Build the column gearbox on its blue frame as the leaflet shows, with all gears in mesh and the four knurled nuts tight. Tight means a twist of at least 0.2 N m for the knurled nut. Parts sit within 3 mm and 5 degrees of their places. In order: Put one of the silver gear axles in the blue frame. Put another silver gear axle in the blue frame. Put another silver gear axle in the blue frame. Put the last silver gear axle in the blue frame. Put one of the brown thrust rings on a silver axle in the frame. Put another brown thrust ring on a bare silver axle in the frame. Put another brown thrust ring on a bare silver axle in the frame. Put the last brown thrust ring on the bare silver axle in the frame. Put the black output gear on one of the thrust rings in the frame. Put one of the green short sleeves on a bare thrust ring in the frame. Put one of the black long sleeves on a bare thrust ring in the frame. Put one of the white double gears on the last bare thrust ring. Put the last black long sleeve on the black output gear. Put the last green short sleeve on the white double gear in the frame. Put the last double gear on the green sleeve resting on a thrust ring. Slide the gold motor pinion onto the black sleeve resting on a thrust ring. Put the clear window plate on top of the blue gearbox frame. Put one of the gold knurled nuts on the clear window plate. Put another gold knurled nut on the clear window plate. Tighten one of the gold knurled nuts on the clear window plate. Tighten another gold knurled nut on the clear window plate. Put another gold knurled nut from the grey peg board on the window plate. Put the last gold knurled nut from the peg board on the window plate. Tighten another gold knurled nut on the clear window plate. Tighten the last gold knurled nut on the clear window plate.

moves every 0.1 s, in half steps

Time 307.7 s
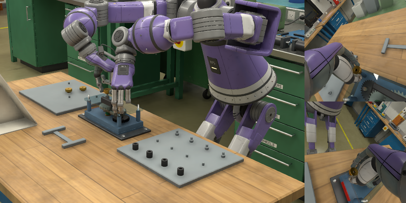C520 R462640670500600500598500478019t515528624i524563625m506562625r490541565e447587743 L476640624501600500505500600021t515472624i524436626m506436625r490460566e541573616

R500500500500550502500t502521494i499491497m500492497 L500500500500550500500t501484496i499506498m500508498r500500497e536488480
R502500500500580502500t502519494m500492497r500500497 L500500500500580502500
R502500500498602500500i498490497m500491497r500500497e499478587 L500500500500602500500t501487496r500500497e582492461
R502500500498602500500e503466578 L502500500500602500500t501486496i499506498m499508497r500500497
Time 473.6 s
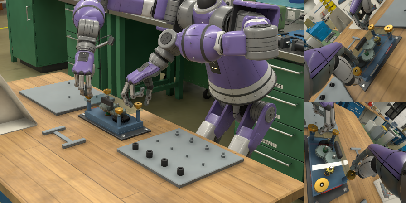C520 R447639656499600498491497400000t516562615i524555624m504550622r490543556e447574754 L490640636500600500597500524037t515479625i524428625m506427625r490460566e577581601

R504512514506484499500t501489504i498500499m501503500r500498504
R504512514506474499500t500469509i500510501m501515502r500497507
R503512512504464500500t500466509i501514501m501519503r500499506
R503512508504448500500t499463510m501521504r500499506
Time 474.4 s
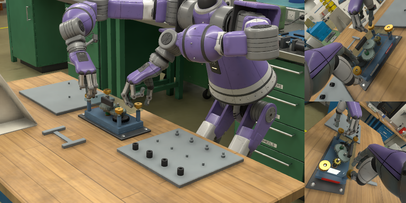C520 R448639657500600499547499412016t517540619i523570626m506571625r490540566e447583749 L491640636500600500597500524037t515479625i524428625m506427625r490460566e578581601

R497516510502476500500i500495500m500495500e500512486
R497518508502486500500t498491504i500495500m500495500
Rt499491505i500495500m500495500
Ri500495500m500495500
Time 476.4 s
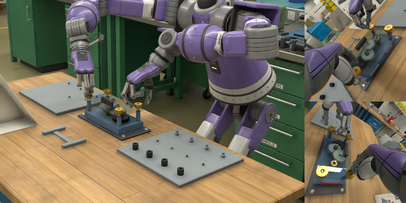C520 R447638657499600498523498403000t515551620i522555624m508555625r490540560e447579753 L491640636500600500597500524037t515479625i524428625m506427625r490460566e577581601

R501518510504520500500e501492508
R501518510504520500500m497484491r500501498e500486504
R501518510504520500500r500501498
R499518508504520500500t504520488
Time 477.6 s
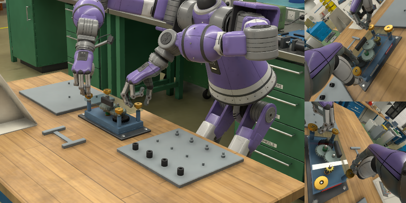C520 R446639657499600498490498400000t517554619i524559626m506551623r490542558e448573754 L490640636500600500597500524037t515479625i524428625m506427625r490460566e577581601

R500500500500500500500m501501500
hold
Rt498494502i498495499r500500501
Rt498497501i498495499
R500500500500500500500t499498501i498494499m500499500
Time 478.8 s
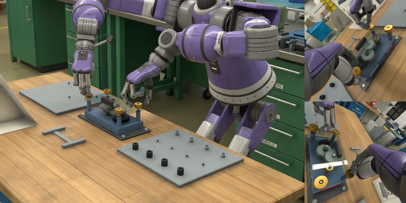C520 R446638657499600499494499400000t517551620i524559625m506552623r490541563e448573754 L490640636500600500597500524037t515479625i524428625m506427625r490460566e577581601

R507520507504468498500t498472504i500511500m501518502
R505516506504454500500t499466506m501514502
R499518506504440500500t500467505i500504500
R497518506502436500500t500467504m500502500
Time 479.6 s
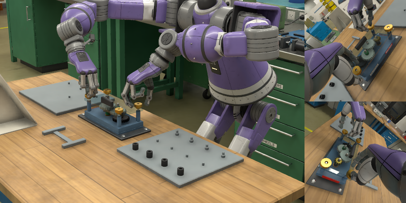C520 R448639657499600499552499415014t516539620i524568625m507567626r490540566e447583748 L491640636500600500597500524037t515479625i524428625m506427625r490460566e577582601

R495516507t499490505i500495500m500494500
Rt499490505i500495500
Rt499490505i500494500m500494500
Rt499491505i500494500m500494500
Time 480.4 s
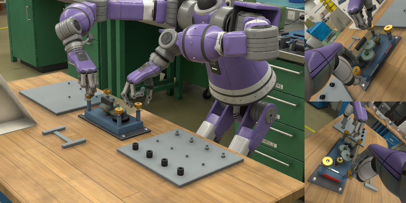C520 R447638657500600499556499417001t516544621i523561626m507559626r490540566e447584747 L491640636500600500597500524037t515479625i524428625m506427625r490460566e577582601

R496520504502512500500
R496520504502516500500t499496503
R496522502502520500500t499497502
R498522502502522500500t499495502
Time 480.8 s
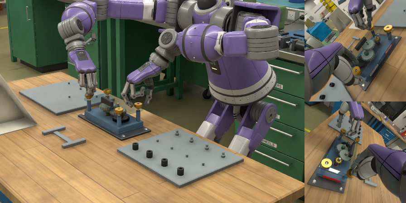C520 R447638658499600499548499412000t516546622i523561625m507560626r490540566e447582750 L491640636500600500597500524037t515479625i524428625m506427625r490460566e577582601

R498522502502522500500t500506497i499493498m499492497r500500498
R498522502502520500500t502518490i498487495m499486493r500500497
R498522502502520498500t504526484i497483493m498482490
R496520502502520498500i498486494m499483491r500500497e501490506
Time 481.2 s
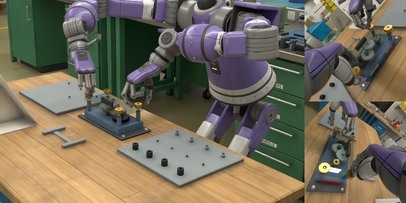C520 R447638657499600499534499406000t516550621i523557624m506558625r490540564e447581752 L491640636500600500597500524037t515479625i524428625m506427625r490460566e578582601

R496518504502522500500t504523487r500500497
R496518504504522500500t504522487
R501518508504520500500m498486492r500500497
R503518510504520500500r500501497
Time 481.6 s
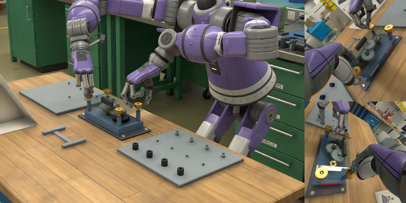C520 R447638657500600498517499401000t517553619i525556623m509556624r490540560e447577753 L490640636500600500597500524037t515479625i524428625m506427625r490460566e578582601

R503518510504522500500
R501518508504522500500r500501498
R501516508504520500500r500501498
R501516508504520500500
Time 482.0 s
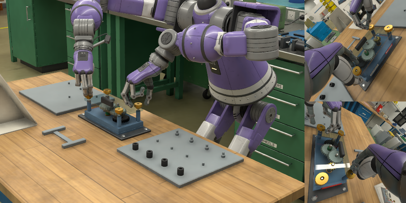C520 R447639657500600499502499400000t517553619i524557624m509557624r490541557e447574754 L491640636500600500597500524037t515479625i524428625m506427625r490460566e578582601

R501516508504518500500r500501499
R499516508502516500500r500501499
R499516508502510500500e502490500
Re502492496
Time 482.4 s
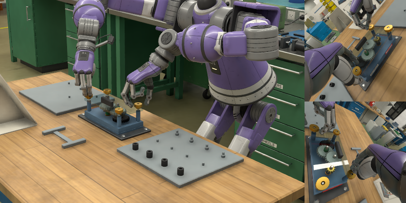C520 R447639657499600498491498400000t517553619i524557624m509557624r490543556e448572754 L491640636500600500597500524037t515479625i524428625m506427625r490460566e578582601

hold
hold
R498500500500500500500
hold
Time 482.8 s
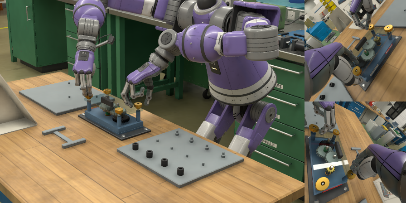C520 R447639657499600498491498400000t517553619i524557624m509557624r490543556e448571754 L490640636500600500597500524037t515479625i524428625m506427625r490460566e577581601

hold
hold
hold
R500500500
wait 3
R501508506502492500500t502517489i497488495m497487493
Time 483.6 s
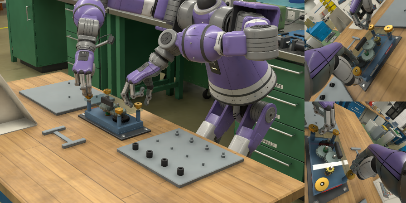C520 R447638656499600498491498400000t517553619i524557624m509556624r490543556e448571753 L490640636500600500597500524037t515479625i524428625m506427625r490460566e577581601

R501516510504484500500t500504497i498495498m497494497r500499503
R501516510504476500500t499483504i499506501m499506500r500498508
R501516508504466500500t498470506i500513502m500514502
R499516508504448500500t499466506i501512501m500514502r500499506
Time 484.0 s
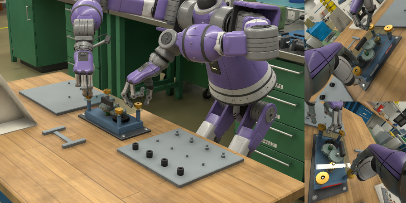C520 R447639657499600499504499400000t516552618i524560624m507558623r490541561e447575754 L491640636500600500597500524037t515479625i524428625m506427625r490460566e578581601

R499514506504436500500t498462507i500508501r500500504
R499516506502440500500t499465505
R497516506502454500500t498482506i499496500m500496500e500524478
R495516511502466500500t498490505i500494500m500495500
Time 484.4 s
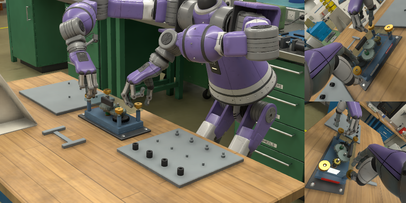C520 R448639656499600499547499412016t517539620i524570626m507570625r490541566e447582749 L491640636500600500597500524037t515479625i524428625m506427625r490460566e578581601

R495516511502476500500i500493500m500495500
Rt498492505i500494500m500495500
R496516504502496500500t499490505i500494500m500495500
R496518504502498500500t499491505i500494500m500495500
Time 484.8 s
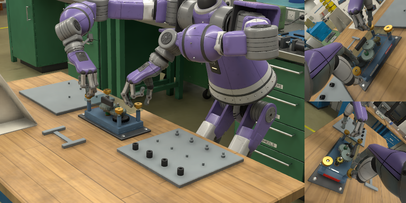C520 R447638657500600499556499417004t516544621i524562626m507563626r490541566e447583747 L491640636500600500597500524037t515479625i524428625m506427625r490460566e577581601

Rt499492504i500498500m500494500
Rt499493504m500494500
Rt499494503i499500499m500494500
Rt499495503m500499499
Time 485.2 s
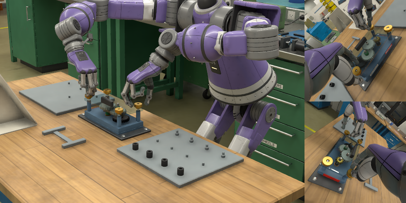C520 R447638657500600499556499417000t516544622i524561626m507558627r490541566e447583747 L491640636500600500597500524037t515479625i524428625m506427625r490460566e577581601

R496520504502504500500t499497503
R496522504502508500500
R498522502502514500500t498497502
R498522502504518500500t499499500i500496499m499494498
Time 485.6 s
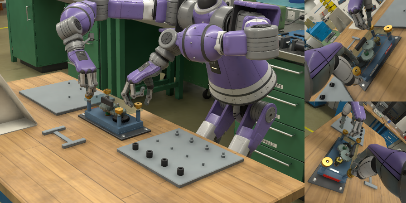C520 R447638658499600499551499414000t516547623i524561626m507560626r490541566e447582749 L491640636500600500597500524037t515479625i524428625m506427625r490460566e577581601

R498522502502520500500t501512493i498489496m499487494r500500497
R498522502502522500500t503524486i497484494m498482491
R498522502502522500500t503527484i497484493m499481490r500500497
R494520505502522500500t504523486r500500497e501486510
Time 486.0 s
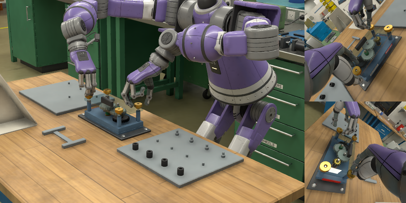C520 R447638657499600499537499407000t515550621i523556624m505557625r490541563e447581751 L491640636500600500597500524037t515479625i524428625m506427625r490460566e578581601

R494520505502520500500i498487494r500500497e501488506
R499520508504520500500
R499518508504520500500i497488495r500500497
R499518508504522500500
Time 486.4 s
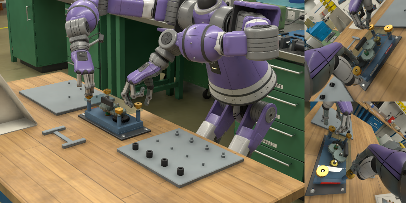C520 R447638657500600498525499403000t516552620i524555623m509557625r490541560e447578752 L491640636500600500597500524037t515479625i524428625m506427625r490460566e578581601

R499518508504522500500t504520488r500501497
R499518508504522500500t500491505i501501502m497499500r500499507
R497518508504520500500
R497518508502520500500i501500501
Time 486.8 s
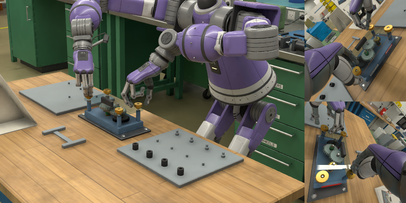C520 R447638657500600499508499400000t516553620i524559626m507558626r490540564e447574754 L491640636500600500597500524037t515479625i524428625m506427625r490460566e577581601

R499520506502522500500t500494502i499498499m499495498r500501501e504480500
R499520506504520500500t499495501i498496498m500493497r500501499e504482496
R499520506504516500500t500496501i498495498m500492497r500501498
R498518504504514500500t499495502m500494498r500500498
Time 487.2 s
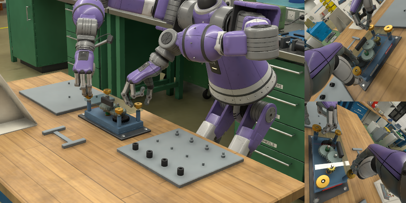C520 R447638657500600499495499400000t516553620i524559625m507557626r490541565e448571754 L491640636500600500597500524037t515479625i524428625m506427625r490460566e578581601

R499518506m499494498
Rt500497502m499493498
Rt500499501i499495498m499493497r500500499
Rt500496502i500496499m500494498
R498502500500500500500
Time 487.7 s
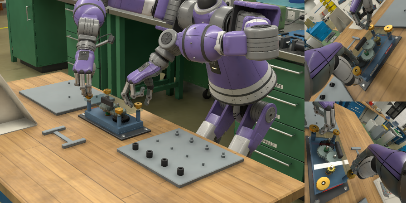C520 R447638657500600499491499400000t516552620i524559625m506557626r490541562e448570753 L491640636500600500597500524037t515479625i524428625m506427625r490460566e577581601

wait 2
Rt500499500i499497499m499495497
R500500500500500500500t500501500i499496499
Rt500502500m499494497
Rt500503499i499495498m500494497r500500499
Rt500504498m500494497
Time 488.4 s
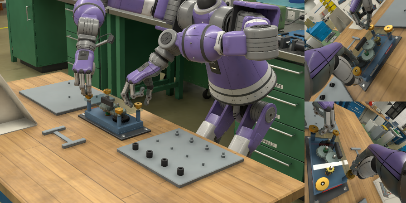C520 R447638657500600498491498400000t516550621i524557625m506555625r490541562e448570754 L490640636500600500597500524037t515479625i524428625m506427625r490460566e577581601

Rt501505498i499495498r500501499
R500506502502496500500t501501499i499497499m500496497
R501516506502488500500t500489502i500504500m500505499r500500502
R501520508504478500500t499477503i501511500m500513500r500499504
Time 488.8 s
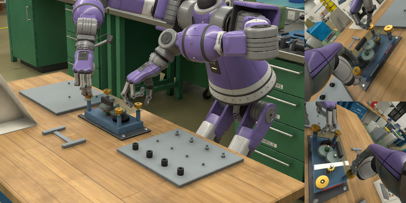C520 R447638657500600499497499400000t516551619i524559625m506557625r490541562e448571754 L490640636500600500597500524037t515479625i524428625m506427625r490460566e577581601

R501520506504470500500t499473504i501512500m500515500r500499505
R500518504504456500500t499467506i500510501m500511501
R499516506504440500500t500467505
R497516508502436500500t500466504
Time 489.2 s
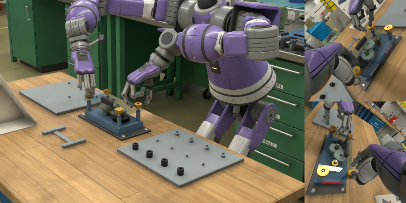C520 R447639657499600500532500405016t516539620i524570626m506570625r490540566e447578752 L491640636500600500597500524037t515479625i524428625m506427625r490460566e578581601

R497518508502448500500t499470505i499499500m500499500e497534476
R497516510502462500500t499487506i500494500m500495500e500518482
R495516513502472500500t498489506i500494500
R493516511502482500500t499490505i500494500m500495500
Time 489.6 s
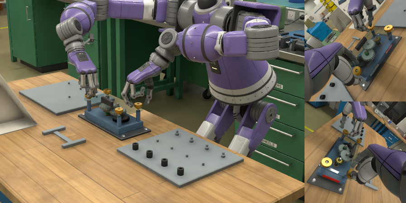C520 R447638657500600499555499417009t516542620i524565626m506566625r490540566e447582747 L491640636500600500597500524037t515479625i524428625m506427625r490460566e578581601

Rt499491505i500494500m500495500
Rt498490505i500494500m500495500
Rt498490505i500494500m500495500
Rt498493504i500499500m500494500
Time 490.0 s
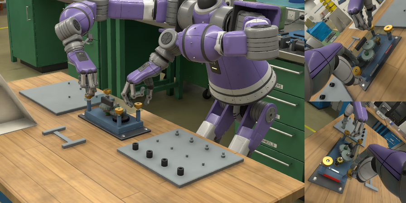C520 R447638657500600499556499417002t516544621i524561626m506560626r490540566e447583747 L491640636500600500597500524037t515479625i524428625m506427625r490460566e577581601

Rt499494503i499499499m500495500
Rt499495503m500494500
R496520504502502500500t499495503m500499499
R496520504502506500500t498496503
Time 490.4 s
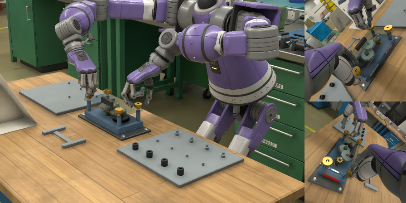C520 R447638657500600499555499417000t517545622i523561625m506559627r490540566e447582747 L491640636500600500597500524037t515479625i524428625m506427625r490460566e577581601

R496522504502512500500t498497502
R496522502502518500500t498497502
R496522502502520500500t499499500i500496499m500494498r500500499
R498522502502520500500t501512494i499490496m499488494r500500497
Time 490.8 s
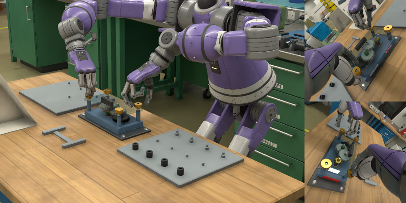C520 R447638658500600499546499411000t516547622i524560625m506560626r490540566e447581749 L491640636500600500597500524037t515479625i524428625m506427625r490460566e577581601

R498522502502522500500t503523487i497484494m499482491
R498520502502522500500t503526485i497484494m499481490r500500497
R496518504502522500500m499483491r500500497e501486508
R494520505502520500500r500500497
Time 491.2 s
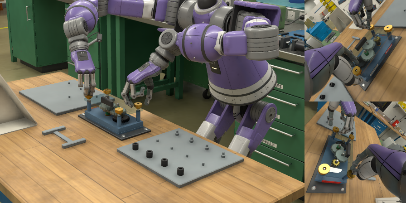C520 R447638657500600499532499405000t515550620i523556624m503555625r490540562e447579752 L491640636500600500597500524037t515479625i524428625m506427625r490460566e578581601

R494520505502520500500r500500497
R494520505502522502500r500500497
R494520505504522502500
R494520505504522500500i497488494r500501497
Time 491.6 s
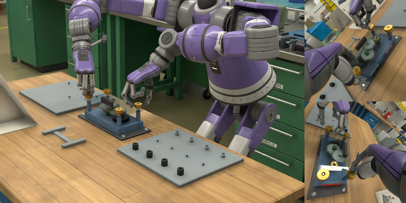C520 R448639657500600499517499402000t514556617i524554623m503553624r490540559e447576753 L491640636500600500597500524037t515479625i524428625m506427625r490460566e578581601

R493518507502522500500t505515491
R493516509502522500500m502488493
R493516509504522502500r500501499
R493516507504522502500t505514491
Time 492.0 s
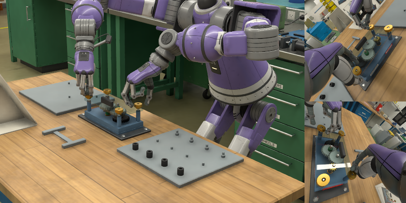C520 R448639657500600499502499400000t514559616i523554623m501552623r490542557e448573753 L491640636500600500597500524037t515479625i524428625m506427625r490460566e578581601

R493516509502520500500r499501499e504482498
R493514511502516500500t505510494r499501499
R493514511504510502500t505509494i498491497
R493514509504506502500r500501500
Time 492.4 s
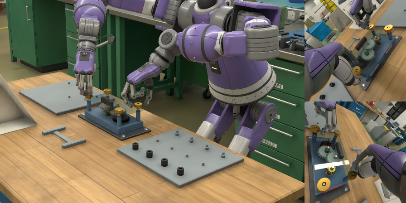C520 R448639656500600499491499400000t514561615i523553622m501552623r489543555e448569753 L491640636500600500597500524037t515479625i524428625m506427625r490460566e578581601

hold
hold
R498500500500500500500
hold
R498502502
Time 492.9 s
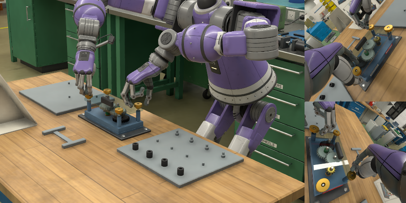C520 R447639656500600498491498400000t514561615i523552622m502550622r490543556e448569753 L490640636500600500597500524037t515479625i524428625m506427625r490460566e577581601

hold
hold
R500500500500500500500
hold
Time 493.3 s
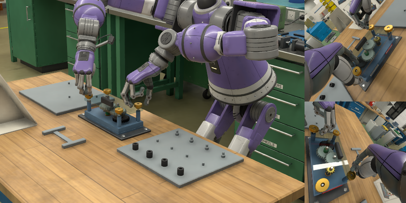C520 R447639656500600498491498400000t514561615i523552622m502550622r490543556e448569753 L490640636500600500597500524037t515479625i524428625m506427625r490460566e577581601

Rm503492495
R502500502
R502500500
Ri498491496m501492495
